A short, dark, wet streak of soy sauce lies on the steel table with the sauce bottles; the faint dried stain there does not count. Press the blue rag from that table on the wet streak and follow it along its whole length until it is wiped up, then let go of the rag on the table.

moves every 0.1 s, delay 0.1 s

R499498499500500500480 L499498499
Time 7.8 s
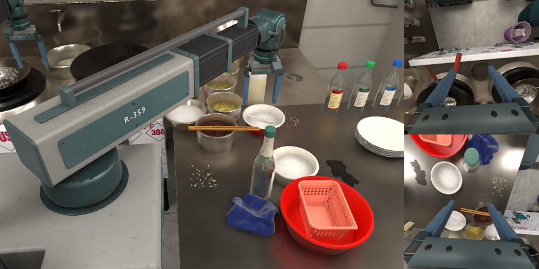C539 R544642466501600499400501490080e527579446 L345642527500600499400500490080e347579502

R496498495500498500500 L499498497
R491498488500494500500 L499498493
R485498478500490500500 L498498488
R479498470501486500500 L497498484
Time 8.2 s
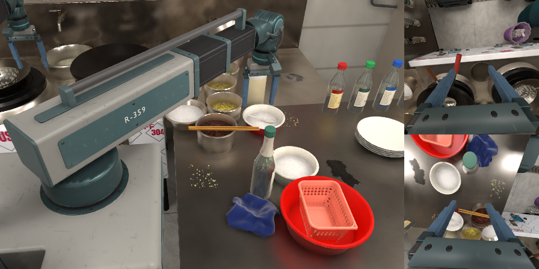C539 R540642459501600499402500479060e523579442 L345642523500600499400500490080e347579499

R475498464501482500500 L496498481
R475498459500480500500 L496498479
R480498454500479500500 L496498478
R487499451500479500500 L497498478
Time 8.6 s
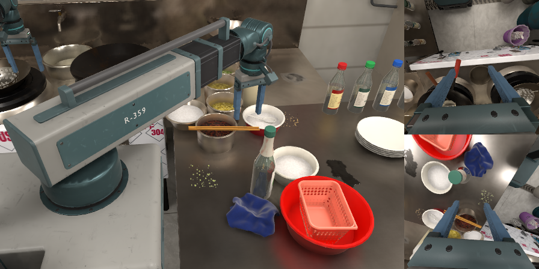C539 R531642444501600500411501454060e513579425 L344642516500600499400500490080e346579491

R497499451500479500500 L497498478
R507499451500479500500 L496498478
R513499454500480500500 L496499479
R514499458500482500500 L497499481
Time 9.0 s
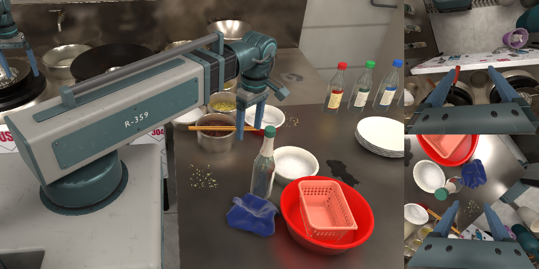C539 R533642423500600501429500429060e513579406 L342642507500600499400500490080e345579482

R513499465500485500500 L497499484
R510499474499489499500 L498499488
R506499484499493499500 L499499493
L499499497
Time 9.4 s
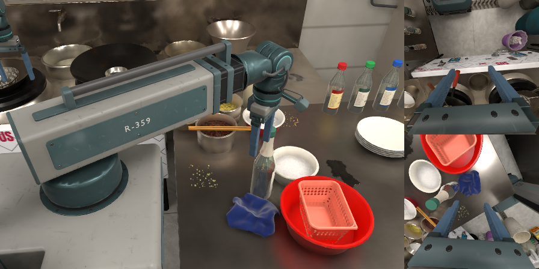C539 R538642412500600500443500418060e516579397 L342642502500600499400500490080e344579477

hold
hold
hold
hold
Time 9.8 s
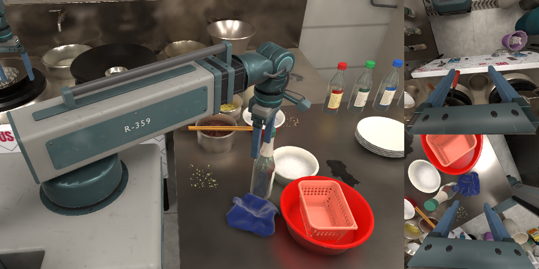C539 R538642412500600500443500418060e516579397 L342642502500600499400500490080e344579477

R499499499
R499499498 L499499498
hold
hold
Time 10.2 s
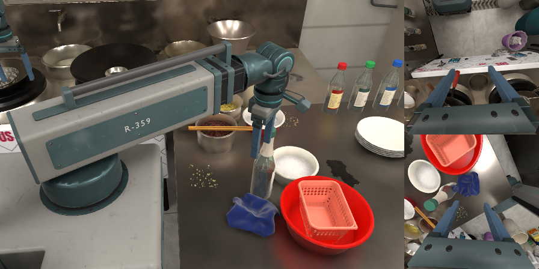C539 R537642411500600500443500418060e516579397 L342642501500600499400500490080e344579477

L500499499
hold
hold
R499501499 L500501499
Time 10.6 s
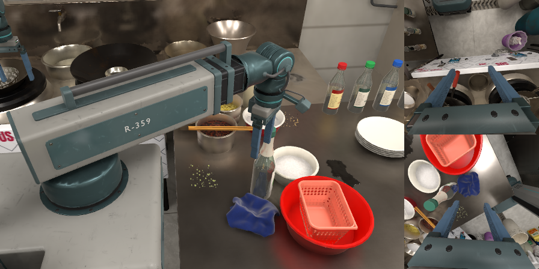C539 R537642411500600500443500418060e516579397 L342642501500600499400500490080e344579477

R499505499e500507500 L500505499e500507500
R500510499e501512500 L499510499e500512500
R500515499e501516500 L499515499e500516500
R500519499e500520500 L499519499e500520500
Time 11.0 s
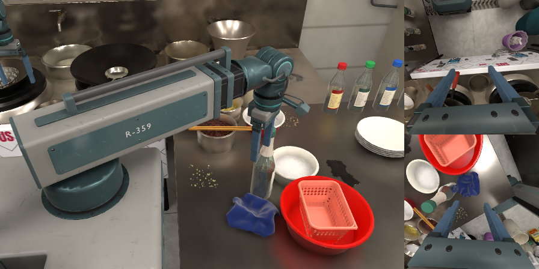C539 R537648411500600500443500418060e516584397 L342648501500600499400500490080e344584477

R499522499e500521500 L500522499e500521500
R499525499e500522500 L500525499e500522500
R499527499e500522500 L500527499e500522500
R500527499e501522500 L499527499e500522500
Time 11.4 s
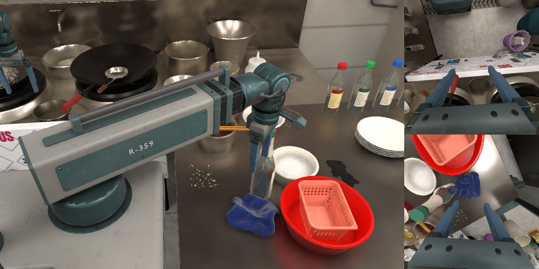C539 R537658411500600500443500418060e516594397 L342658501500600499400500490080e344594477

R500528499e501522500 L499528499e500522500
R500528499e501522500 L499528499e500522500
R499527499e500522500 L500527499e500522500
R499527499e500522500 L500527499e500522500
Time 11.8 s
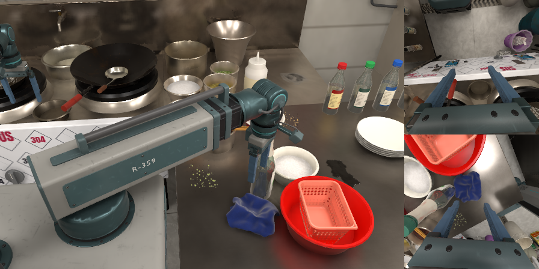C539 R537667411500600500443500418060e516604397 L342667501500600499400500490080e344604477

R500527499e500522500 L500527499e500522500
R500527500e501522500 L500527499e500522500
R500527500e500522500 L500527499e500522500
R499527499e500522500 L499527499e500522500
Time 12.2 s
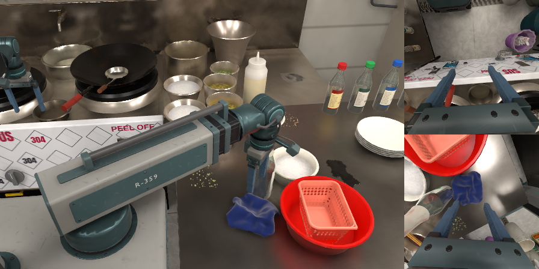C539 R537678412500600500443500418060e516614397 L342678501500600499400500490080e344614477

R499527499e500522499 L499527499e500522500
R500528499e500522500 L499528499e500522500
R500528499e501522500 L500528500e500522500
R500527499e500522500 L500527500e500522500
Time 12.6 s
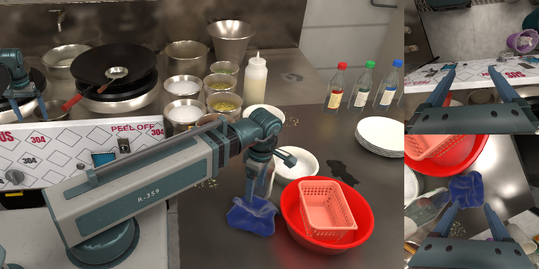C539 R537688411500600500443500418060e516624397 L342688501500600499400500490080e344624477

R499528499e500522500 L500528499e500522500
R499528499e500522500 L500528499e500522499
R499527499e500522500 L499527499e500522500
R500528499e501522500 L499528499e500522500
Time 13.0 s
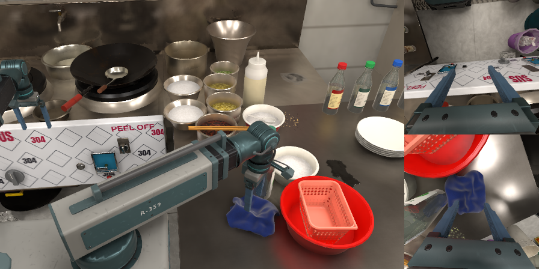C539 R537698411500600500443500418060e516634397 L342698501500600499400500490080e344634477

R500527499e501522500 L499527499e500522500
R500527500e501522500 L500527499e500522500
R500526500e500522500 L500526499e500522500
R499523499e500522500 L500523499e500522500
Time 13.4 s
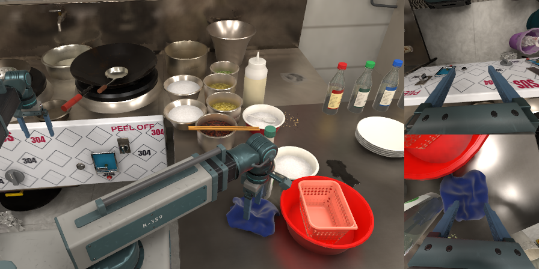C539 R537707412500600500443500418060e516644397 L342707501500600499400500490080e344644477

R499518499e500519499 L500518500e500519500
R500511499e500512500 L500511500e500512500
R500504499e501506500 L500504499e500506500
hold
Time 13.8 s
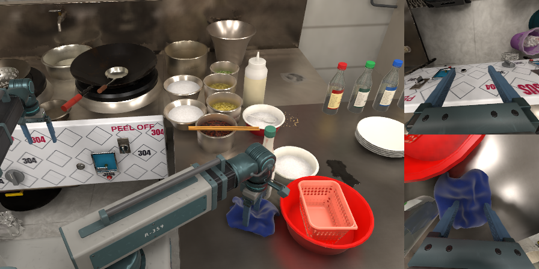C539 R537713411500600500443500418060e516650397 L342713501500600499400500490080e344650477

L499499499
hold
hold
hold
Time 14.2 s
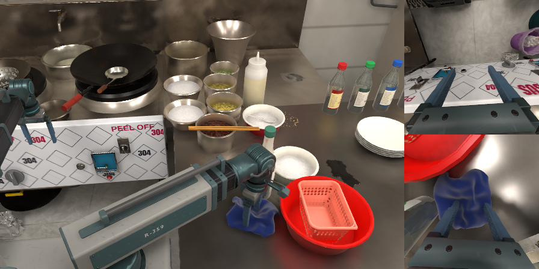C539 R537712411500600500443500418060e516650397 L342712501500600499400500490080e344650477

hold
R500500500
L500500499
R500501499 L500501499
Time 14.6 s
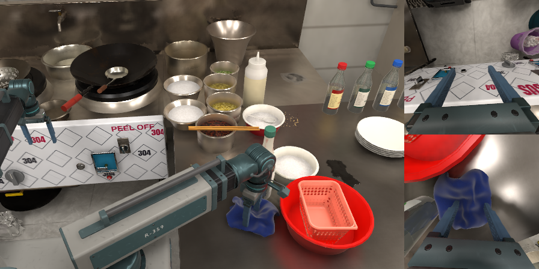C539 R537713412500600500443500418060e516650397 L342713501500600499400500490080e344650477

R499501499 L500501500
R499502499 L500502500
R500502499 L500502499
R500503499 L499503499
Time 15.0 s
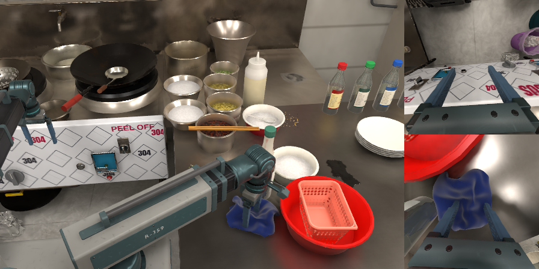C539 R537714411500600500443500418060e516651397 L342714501500600499400500490080e344651477

R500503500 L499503499
R499503500 L500503499
R499503499 L500503499
R500504499 L500504500
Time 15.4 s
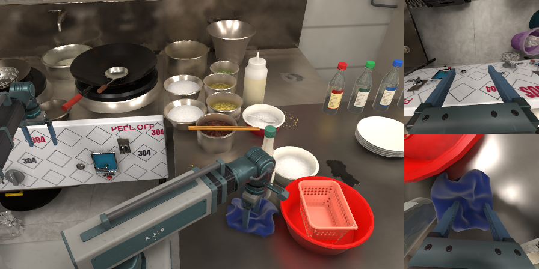C539 R537716411500600500443500418059e516653397 L342716501500600499400500490080e344653477

R500499499e500500500 L500499499e500500500
R501498500500500500500
hold
hold
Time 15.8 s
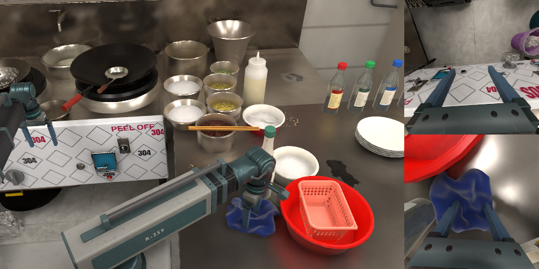C539 R537716411500600499443499418060e516653398 L342716501500600499400500490080e344653477

hold
R500498499500500500490
R500498499500500500490
R500498500501500500490
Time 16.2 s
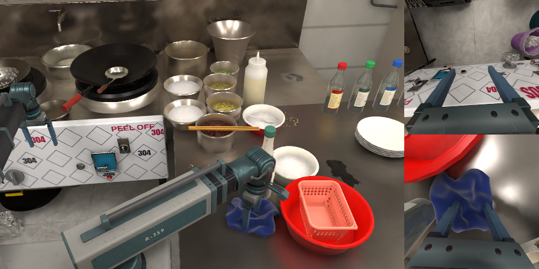C539 R537716411500600498443498418054e517653398 L342716501500600499400500490080e344653477

R500498500501500500490
R500498500500500500490
R500499500500500500490
R500499499501500500490
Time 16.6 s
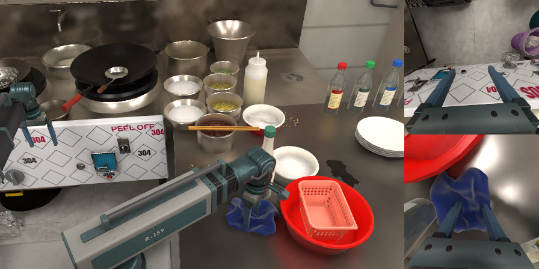C539 R537716411499600498443498418040e517653398 L342716501500600499400500490080e344653477

R500498499501500499490
R500499500500500499490
R500499500500500500490
R500499500500500500490
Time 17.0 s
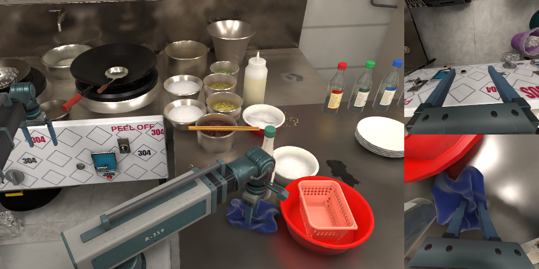C539 R537716411500600498443499418020e516653398 L342716501500600499400500490080e344653477

R500499500501500500490
R500499500501500500490
R500499499500500500495
R500499500500500500495
